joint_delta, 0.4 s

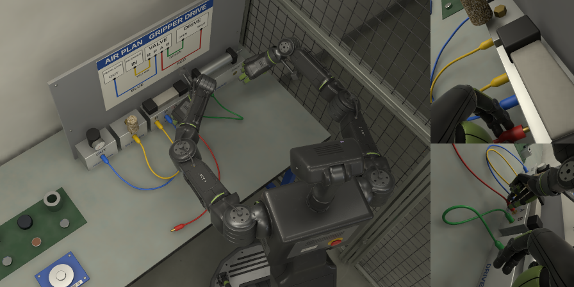R joints 81 11 -69 37 104 -71 -95, 666 -56 146, 38 8 -92, -26 96 -3, 30, tips 15 24 125, 24 69 125, 6 70 125, -10 40 66, -22 39 59. L joints 74 17 -75 52 51 -104 152, 618 226 58, 27 -11 -96, 43 -88 22, 8, tips 15 -36 124, 24 -59 126, 6 -59 125, -10 -43 56, -22 -41 51. Torso joints 463. Base. Camera -433 546 1856, 44 -20 -88, -30 -95 6

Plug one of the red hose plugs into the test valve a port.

R500497500494500499497499t500500500i500499500m500500500r500500500l501500499 L507484499454495518476492t504471487i496517493m500514493r500501500l501500500 B500500500
